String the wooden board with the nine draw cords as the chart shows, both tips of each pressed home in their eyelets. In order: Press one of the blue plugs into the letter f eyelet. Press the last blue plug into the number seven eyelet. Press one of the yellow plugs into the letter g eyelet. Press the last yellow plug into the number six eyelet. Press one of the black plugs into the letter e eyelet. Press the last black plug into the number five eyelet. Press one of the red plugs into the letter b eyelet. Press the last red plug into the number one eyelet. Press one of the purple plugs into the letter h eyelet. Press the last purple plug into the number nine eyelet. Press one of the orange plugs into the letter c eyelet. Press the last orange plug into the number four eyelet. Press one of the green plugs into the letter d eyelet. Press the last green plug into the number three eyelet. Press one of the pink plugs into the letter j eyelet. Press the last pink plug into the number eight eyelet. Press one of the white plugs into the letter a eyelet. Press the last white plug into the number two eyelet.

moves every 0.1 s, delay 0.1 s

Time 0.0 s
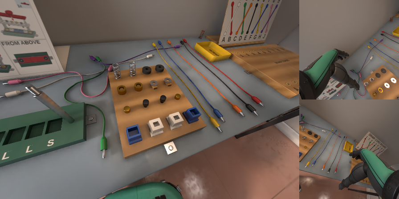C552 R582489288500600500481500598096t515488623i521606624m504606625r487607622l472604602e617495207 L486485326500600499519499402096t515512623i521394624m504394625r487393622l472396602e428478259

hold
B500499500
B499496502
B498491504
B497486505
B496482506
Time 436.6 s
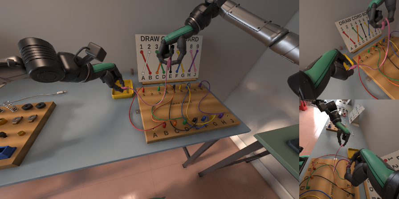C543 R520540343494595470402500517002t518533607i518556609m507545563r490543556l478542551e591519294 L475557333544589514491520402001t515466624i516443625m507455563r490457556l478458551e383533250

R548517483499509500500e541513466 L542481512508514488500
R548515483500509500500 L543478513508514487500
R549517483499510500500 L543480512507514487500
R549516483499510500500 L544479512508513487500e523505523
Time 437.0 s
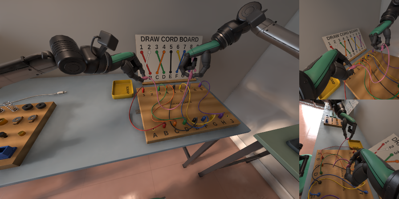C543 R540547336490595470405500532002t518533607i518556609m507545563r490543556l478542551e609524279 L495548338562578512476533409001t515466624i516443625m507455563r490457556l478458551e390535260

R548515483499510500500 L543479512508513488500
R548516482499510500500 L543479512508514488500
R548516482499509500500 L543480513508513487500
R548516483499509500500 L544480514508513487500
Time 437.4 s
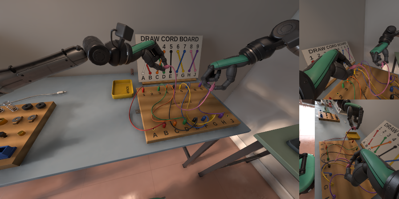C543 R561554328485595472411499546002t518533607i518556609m507545563r490543556l478542551e621529261 L515538343576564506465548420001t515466624i516443625m507455563r490457556l478458551e401537270

R546516484499509500500 L541481513507513488500
R544518485499509499500 L537483512506511489500t503488496
R538519489499508499500 L530486510506509491500
R529521494500505500500 L521490506504506494500
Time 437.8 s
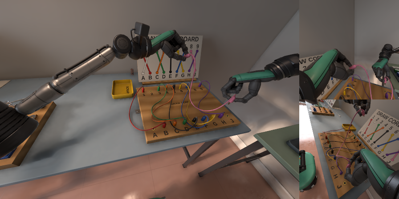C543 R581562322481594473419500558002t518533607i518556609m507545563r490543556l478542551e626531244 L533530348586551496461562432001t516465624i516443625m507455563r490457556l478458551e421548278

R520523500500503500500t498507496i502488493 L512495503502503496500
R512523504
R506520505
R504515505i497490493
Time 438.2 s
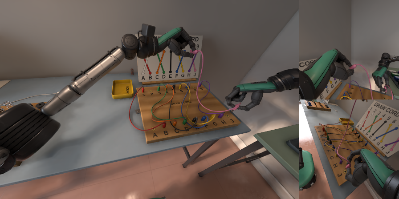C543 R589572322479594474421500562001t515534606i525555609m507545563r490543556l478542551e626531239 L537528349588547494461566436001t516465624i516443625m507455563r490457556l478458551e431552280

R502510503t503506496
R501504501t503503498i495493495
Rt503501499i494495497
Ri496494496 L500499500
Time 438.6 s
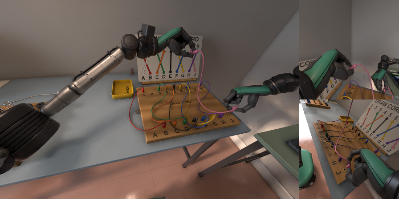C543 R590575323480594474421500562002t515534607i522556609m507545563r490543556l478542551e626531241 L537528349588547494461566435001t516465624i516443625m507455563r490457556l478458551e431552280

Rt502501498l501500501 Lt501488496
hold
hold
Rt500503498i500493495
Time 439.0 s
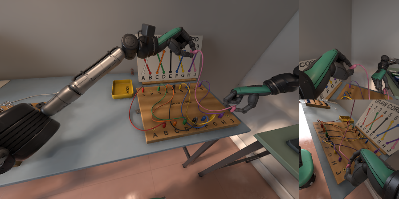C543 R590575323480594474421500562003t518533607i520556609m507545563r490543556l478542551e626531241 L537528349588547494461566435001t516465624i516443625m507455563r490457556l478458551e431551280

hold
hold
Ri502492496
hold
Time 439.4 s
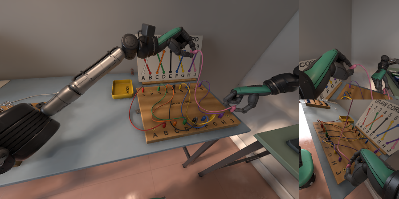C543 R590575323480594474421500562002t518533607i518556609m507545563r490543556l479542551e626531241 L537528349588547494461566435001t516465624i516443625m507455563r490457556l478458551e431551280

hold
Ri501492495
Rt500504498
hold
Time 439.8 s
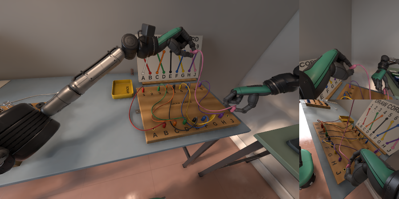C543 R590575323480594474421500562002t518533607i520556609m507545563r490543556l479542551e626531241 L537528349588547494461566435001t516465624i516443625m507455563r490457556l478458551e431551280

Rt500504497
Ri501491495
hold
Rt500505497i501491494
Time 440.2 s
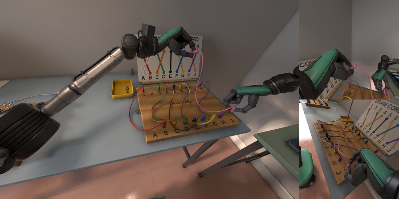C543 R590575323480594474421500562002t518533607i519556609m507545563r490543556l479542551e626531241 L537528349588547494461566435001t516465624i516443625m507455563r490457556l478458551e431551280

hold
hold
hold
R499501498501500501500t500506496i502490493e501503497
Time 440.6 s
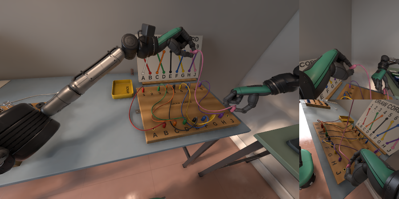C543 R590575323480594474421500562002t518533607i518556609m507545563r490543556l479542551e626531241 L537528349588547494461566435001t516465624i516443625m507455563r490457556l478458551e431551280

R498502496503500503500i502489493e501504493 Lt500488497
R498502496503500503500t500507496e501503492
R498503497502500502500
R499504498
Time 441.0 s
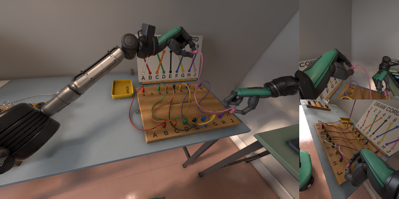C543 R589576322477594477421496562002t518533607i519556609m507545563r490543556l479542551e626532238 L537528349588547494461566435001t515465625i516443625m507455563r490457556l478458551e431552280

R499505499
R499505500
R500504500
R500503500
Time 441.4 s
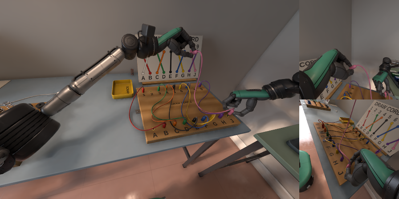C543 R588579322476594477421495561002t518533607i519556609m507545563r490543556l479542551e626533238 L537528349588547494461566435001t515465625i516443625m507455563r490457556l478458551e431552280

R500503500
hold
hold
hold
R500502500t500512493i503485490
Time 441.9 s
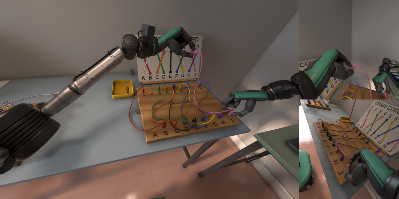C543 R589580322476594477421495562002t518533607i519556609m507545563r490543556l479542551e626533238 L537528349588547494461566435001t515465625i516443625m507455563r490457556l478458551e431552280

R500503500t501517490i504481486
R500506500t502519488i505479484 Lt502488496
R500509500
R500510500t501519488
